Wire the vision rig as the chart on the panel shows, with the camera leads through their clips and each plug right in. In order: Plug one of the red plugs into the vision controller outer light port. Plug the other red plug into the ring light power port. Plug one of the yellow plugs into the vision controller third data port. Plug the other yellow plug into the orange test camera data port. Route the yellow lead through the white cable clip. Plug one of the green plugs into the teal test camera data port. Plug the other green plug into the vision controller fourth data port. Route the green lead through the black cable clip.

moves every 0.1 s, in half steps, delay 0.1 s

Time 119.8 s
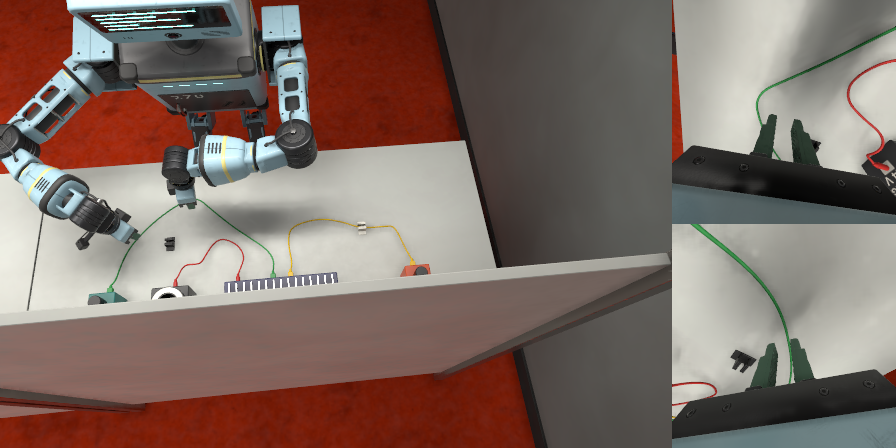C566 R357824382511598516416500554020e291770421 L396815405489599496530499405022e479752416

L443530536494456511500
L466534522497474508500
L487532510499488504500
L499520501
hold
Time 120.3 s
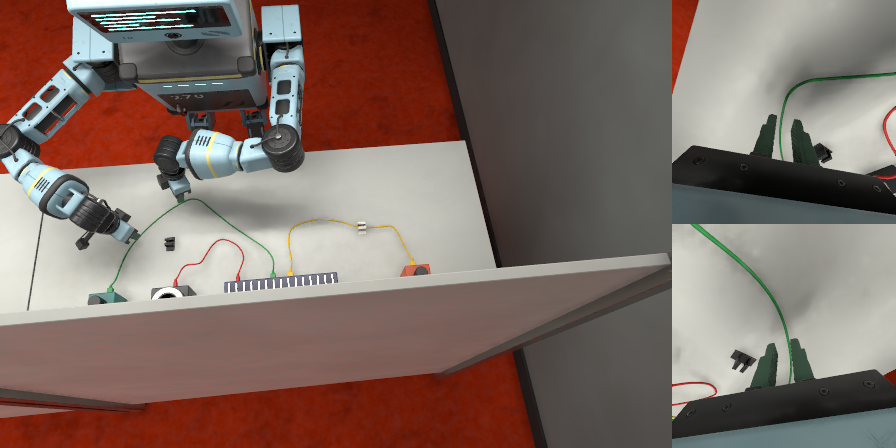C566 R357824382511598516416500554020e291770421 L386822412484598489556500417022e471756415

L500500500
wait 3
L501500499
R503500500
hold
R500500500
hold
hold
R499510501 L501510501
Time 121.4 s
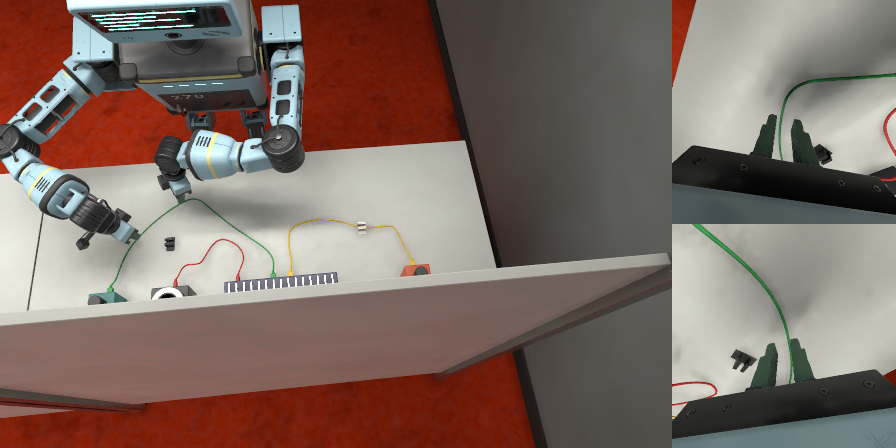C566 R357824382511598516416500554020e291770421 L386823412484598489555500417022e471756415

R497520503 L500520503
R494528503 L499528501
R494532503e496502504 L499532501
R496530501e501506501 L499530501
R499524501e501510501 L500526500
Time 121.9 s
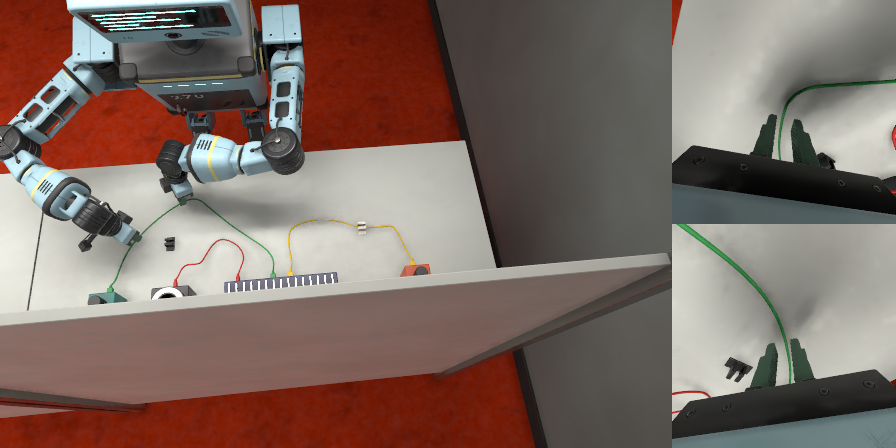C566 R356830383511598516416500554020e291771422 L386828412484598489555500417022e470759415

R500520500 L500520500
R500516500 L500514500
L500506500
R500504500
hold
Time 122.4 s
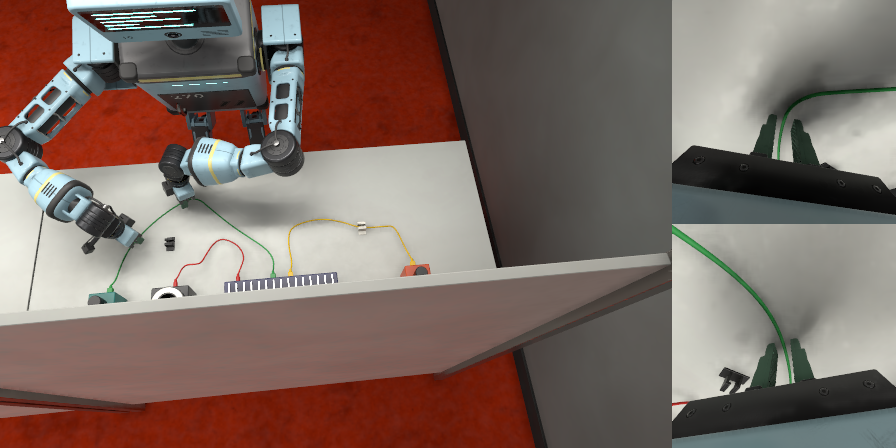C566 R356834383511598516416500554020e291773422 L386833412484598489555500417022e470762415

R500504500500500500480 L500504500501500499478
hold
hold
hold
hold
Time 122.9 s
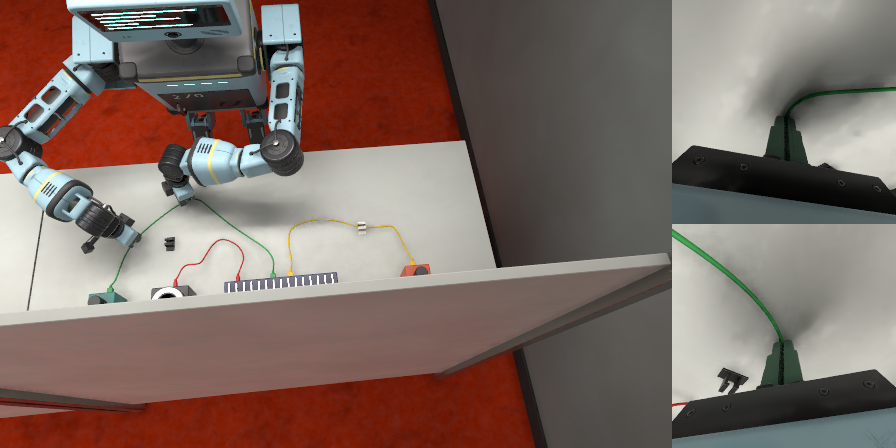C566 R356834383510598516416500555003e291773422 L386833412484598489555500417003e470762415

hold
R503498497 L501496499500500500509
R503490497500504500509 L503488497
R503476497500510500500 L506476492499502501500
R503466497500514500500 L509470489
R503468497500522500500 L513470482500502500500
